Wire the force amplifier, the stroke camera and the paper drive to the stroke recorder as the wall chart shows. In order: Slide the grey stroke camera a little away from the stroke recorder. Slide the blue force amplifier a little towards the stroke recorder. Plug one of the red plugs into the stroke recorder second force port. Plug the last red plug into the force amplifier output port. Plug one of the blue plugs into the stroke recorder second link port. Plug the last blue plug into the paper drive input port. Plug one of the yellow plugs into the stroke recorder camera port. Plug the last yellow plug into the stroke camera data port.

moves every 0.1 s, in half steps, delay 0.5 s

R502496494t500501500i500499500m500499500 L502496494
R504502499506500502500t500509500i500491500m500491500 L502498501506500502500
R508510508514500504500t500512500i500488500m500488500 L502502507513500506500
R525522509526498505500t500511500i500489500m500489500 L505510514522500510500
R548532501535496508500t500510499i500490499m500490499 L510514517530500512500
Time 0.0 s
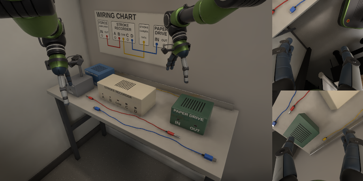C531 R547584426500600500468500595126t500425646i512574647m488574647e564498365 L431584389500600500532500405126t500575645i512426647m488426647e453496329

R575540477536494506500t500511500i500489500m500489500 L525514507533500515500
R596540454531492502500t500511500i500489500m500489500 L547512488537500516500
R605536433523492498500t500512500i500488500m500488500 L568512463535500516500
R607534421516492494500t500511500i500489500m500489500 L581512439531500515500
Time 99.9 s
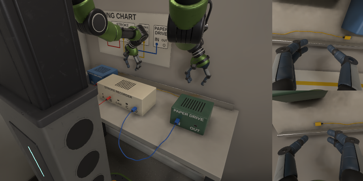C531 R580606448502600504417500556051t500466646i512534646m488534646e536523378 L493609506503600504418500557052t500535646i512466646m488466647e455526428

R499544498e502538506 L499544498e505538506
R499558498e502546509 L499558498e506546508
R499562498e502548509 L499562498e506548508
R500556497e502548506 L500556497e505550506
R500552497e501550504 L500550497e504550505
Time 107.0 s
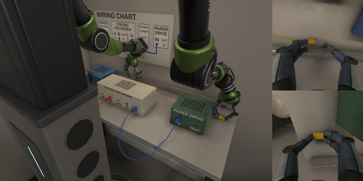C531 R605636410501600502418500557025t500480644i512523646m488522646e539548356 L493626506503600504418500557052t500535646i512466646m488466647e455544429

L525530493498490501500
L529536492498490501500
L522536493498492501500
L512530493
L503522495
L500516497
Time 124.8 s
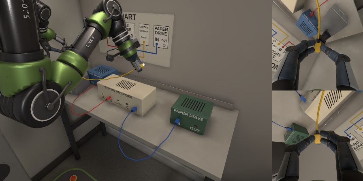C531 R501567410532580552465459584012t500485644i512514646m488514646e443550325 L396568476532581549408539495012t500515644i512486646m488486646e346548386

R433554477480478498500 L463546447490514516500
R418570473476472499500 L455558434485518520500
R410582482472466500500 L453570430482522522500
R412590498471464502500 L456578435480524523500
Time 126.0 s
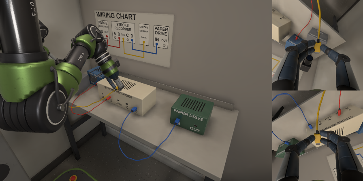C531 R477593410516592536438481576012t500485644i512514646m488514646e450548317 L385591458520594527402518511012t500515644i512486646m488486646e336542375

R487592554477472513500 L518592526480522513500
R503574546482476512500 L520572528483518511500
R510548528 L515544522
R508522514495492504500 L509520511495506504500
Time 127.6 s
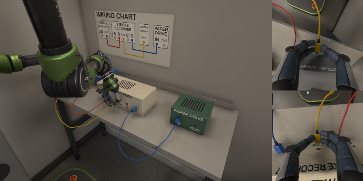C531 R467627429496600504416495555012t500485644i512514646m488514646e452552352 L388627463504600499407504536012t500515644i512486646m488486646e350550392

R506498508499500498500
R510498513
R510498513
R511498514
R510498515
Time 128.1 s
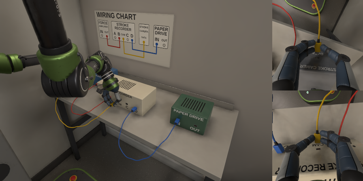C531 R467627429496600504416495555012t500485644i512514646m488514646e452552352 L388627463504600499407504536012t500515644i512486646m488486646e350550392

R510498513
R510500513
hold
hold
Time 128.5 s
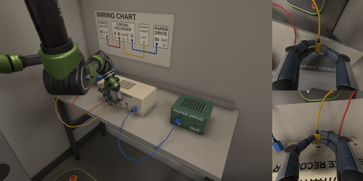C531 R468627431497600503416496555012t500485644i512514646m488514646e453551354 L388627463504600499407504536012t500515644i512486646m488486646e350550392

hold
hold
R506498508
R510498513
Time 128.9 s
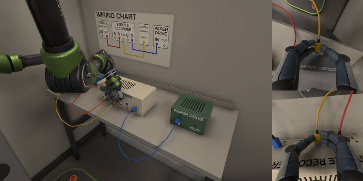C531 R470627433497600503416496555012t500485644i512514646m488514646e453551357 L388627463504600499407504536012t500515644i512486646m488486646e350550392

R511498517
R512498518
R513498520 Lm500521490
R513498520
R512498516503502498500
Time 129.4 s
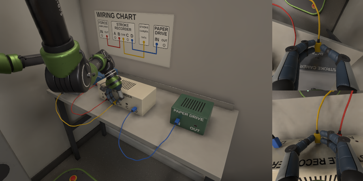C531 R470627433497600503416496555012t500485644i512514646m488514646e453551358 L388627463504600499407504536012t500515644i512486646m488486646e350550392

Rt500522489i500482493m500482493
R507498509
R504498505 L503500500500500500500
R499498498
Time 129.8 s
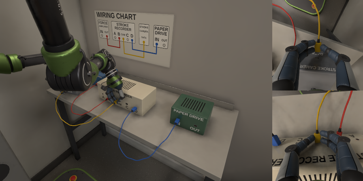C531 R471627435497600503416496555012t500485644i512514646m488514646e453551359 L388627463504600499407504536012t500515644i512486646m488486646e350550392

R495498494
R495498494
hold
hold
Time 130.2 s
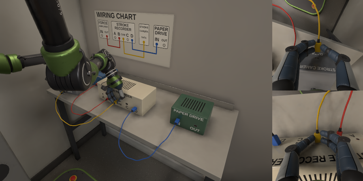C531 R471627435497600503416496555012t500486644i512515646m488514646e453551359 L388627463504600499407504536012t500515644i512486646m488486646e350550392

hold
Rt500512496i500491497m500491497
Rt500501500i500499500m500499500
Rt500499500i500501500m500501500
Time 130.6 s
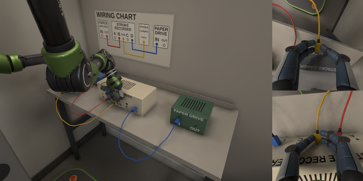C531 R471627434498600504417496555012t500485644i512515646m488514646e453551358 L389627463504600499407504536012t500515644i512486646m488486646e350550392

Rt500498500i500503500m500503500
Rt500497499i500504499m500504499
Rt500497500i500504500
Rt500497500m500503500
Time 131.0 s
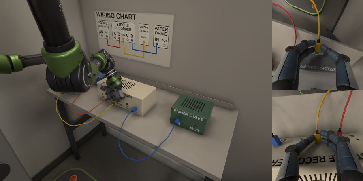C531 R471627434498600504417496555013t500485644i512515646m488514646e453551358 L388627463504600499407504536012t500515644i512486646m488486646e350550392

Ri500502500m500503500
Rt500498501i500502501m500503501
Rt500498501
R496486495
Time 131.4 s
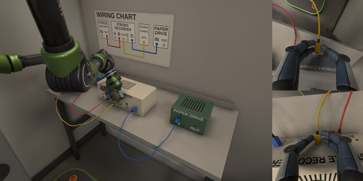C531 R470627434498600504417496555019t500482644i512518646m488518646e453551358 L388627463504600499407504536012t500515644i512486646m488486646e350550392

R494460489t500499500i500501500m500501500
R487430490501498502500t500505500i500494500m500494500
R479402499501496504500t500505500
R467396523504492505500
R455406556509486505500t500503499i500497499m500497499
R442424582514484504500t500509497i500493497m500493497
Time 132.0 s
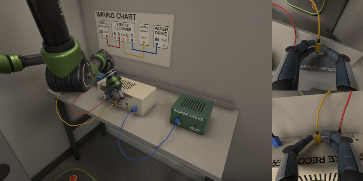C531 R470627434498600504417496555026t500478645i512521647m488521647e453551357 L388627463504600499407504536012t500515644i512486646m488486646e350550392

R434434593517484505500t500502499i500497499m500497499
R426438597518484506500t500505499i500495499m500495499
R425440595518484506500t500496502i500503502m500503502
R421440593515486506500i500503501
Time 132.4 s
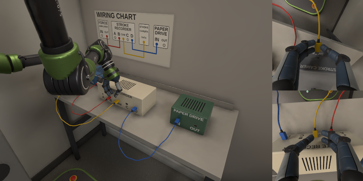C531 R467613434496600505416494554017t500482645i512517647m488516647e453551355 L388627463504600499407504536012t500515644i512486646m488486646e350550392

R421438590513486507500
R417438589513488507500
R419436587512488508500
R415436585511490507500
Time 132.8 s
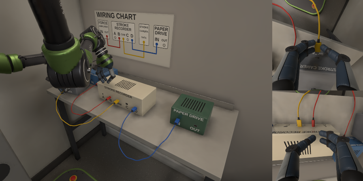C531 R457601449493599512411488545008t500487644i512512645m488512645e451550364 L388627463504600499407504536012t500515644i512486646m488486646e350550392

R413434584509490508500
R411436581509490508500
R408436578506492508500
R403444574502494509500
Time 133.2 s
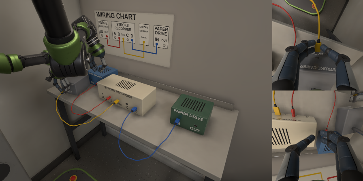C531 R446592463489598519409482537013t500484645i512515646m488515647e447546376 L388627463504600499407504536012t500515644i512486646m488486646e350550392

R395452570495496509500
R389468560486500508500
R389482547475504504500
R402494531471506502500
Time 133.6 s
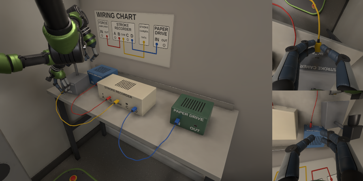C531 R430581480483596524408476530014t500484645i512515646m488515647e442540389 L388627463504600499407504536012t500515644i512486646m488486646e350550392

R426502523478504502500
R453514514488502501500
R475524507
R488530501
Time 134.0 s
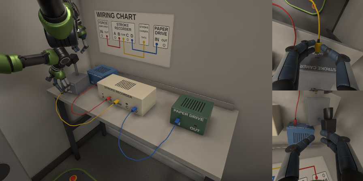C531 R413573492478595521408473528014t500484645i512515646m488515647e434528403 L388627463504600499407504536012t500515644i512486646m488486646e350550392

R496528498
R499524498
R500518497
R500518497
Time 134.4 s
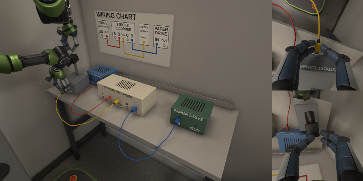C531 R399574497478597509409476534014t500484645i512515646m488515647e425511417 L388627463504600499407504536012t500515644i512486646m488486646e350550392

hold
R499516498t500496502
Rt500495503
hold
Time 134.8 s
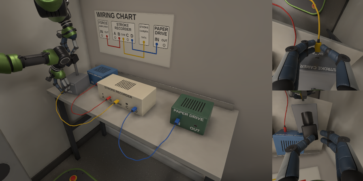C531 R397578498477597509409476534013t500485645i512515646m488515647e424507419 L388627463504600499407504536012t500515644i512486646m488486646e350550392

Rt500494504
Rt500493504
L501500507
Rt500492504 L501500512
Rt500492504 L504500518
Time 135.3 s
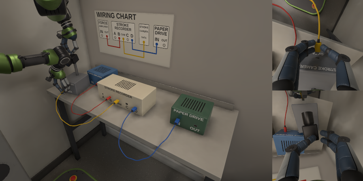C531 R398578498478597509409476534011t500487643i512515646m488515647e424506419 L388627463504600499407504536012t500515644i512486646m488486646e350550392

Rt500491504 L502502519
L505500519
Rt500491503 L505500519
Rt500490503 L508500519
L506500518
L504500515
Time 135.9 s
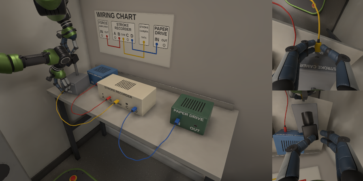C531 R398578498478597509409476534011t500486645i512515646m488515647e424506419 L389627464504600499407504536012t500515644i512486646m488486646e351550393

Rt500490504
R502518499498500501500 Lt500480492m500521490
Rt500490504
hold
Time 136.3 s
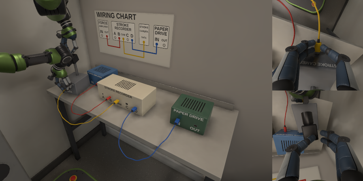C531 R397578498478597509409476534012t500486645i512515646m488515647e424506419 L389627467504600499407504536012t500515644i512486646m488486646e353551395

Rt500489503
hold
L503500508
L504500512503500500500
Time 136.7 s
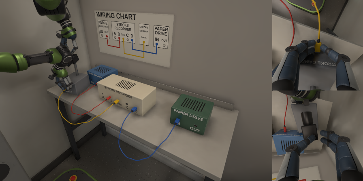C531 R397578498478597509409476534013t500485645i512515646m488515647e424505420 L390627468504600499407504536012t500515645i512486646m488486646e353551396

Rt500489504 L508500517
L509500521
L510500523
R503520498 L510498525
L511498527503500498500t500476488i500517493m500518493
hold
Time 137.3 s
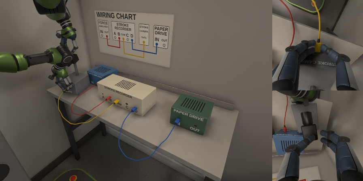C531 R397578498478597509409476534013t500484645i512515646m488515647e423505420 L390627468504600499407504536012t500516645i512487645m488487646e353551396

Rt500489503 L509500518
L506500511
L504500505
L502500499
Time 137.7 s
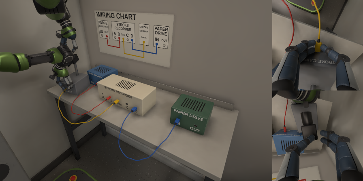C531 R397578498478597509409476534014t500484646i512515646m488515647e423505420 L390627469504600499407504536012t500516645i512487645m488487646e354551397

L501500494
hold
hold
hold
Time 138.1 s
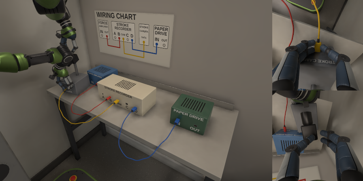C531 R397578498478597509409476534014t500484645i512515646m488515647e423505420 L390627470504600500407504537012t500515644i512486646m488486646e354551397

R505492496t500488504 Lt500487494i500510496m500510496
R511470494503500500500t500484503i500504500m500505499 Lt500499500i500501500m500501500
R529460492516498500500t500480502i500507500m500507499 L500498497t500501500i500499500m500499500
R552464485529496498500t500488500m500506500 Lt500502500i500498500m500498500
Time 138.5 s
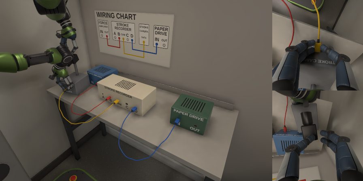C531 R397578498478597509409477534014t500484645i512515646m488515647e423505420 L390627469505600501407504536012t500515645i512486646m488486646e353551396

R580484462536498494500t500503498 Lt500503500i500497500m500497500
R601502441538500490500t500510498 Lt500505500i500495500m500494500
R613514423534504486500t500510498m500501500 Lt500506500i500495500m500493500
R615520414528508483500 Lt500503500m500493500
R610522408520510484500
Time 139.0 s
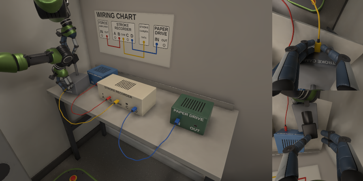C531 R398576498478597509409476534026t500473648i512517646m488517646e425510417 L390627469505600500407504536014t500516645i512485646m488485647e353551395

R607522403516512485500 L499496498m500498500
R604522400512514486500 L497478492
R603524398509514485500 L490456487
R600522398506514488500 L473432485500500503500m500501500
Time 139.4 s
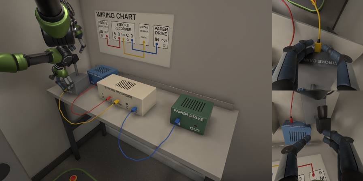C531 R410573493481594528408473528031t500473646i512522646m488521647e434532399 L390627469505600500407504536022t500520645i512481647m488481647e353551395

R599520396503514490500 L453416486m500502500
R598516395499512493500 L439408490499500506500
R598514395495512494500 L428408493
R595512394492510496500 L425410496499500506500
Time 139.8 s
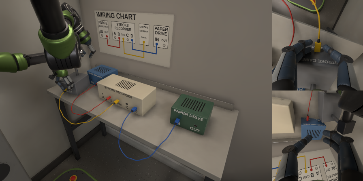C531 R431577476493591541407479531028t500477646i512522646m488522647e442544379 L390626469505600500407504536028t500523645i512478646m488476647e353551395

R591510395489510499500 L425412496499500506500
R581508405490510500500 L433422497499500506500
R565504421492508499500 L445436495
R542502449494504499500 L465458497
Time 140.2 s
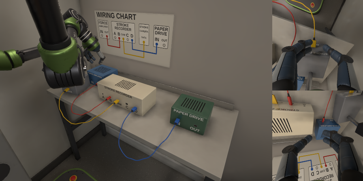C531 R447581460501590543409483538028t500477646i512522646m488522647e448550361 L384613467504600500407503536028t500523645i512478646m488478646e350549389

R520502474 L480480498500500503500
hold
hold
hold
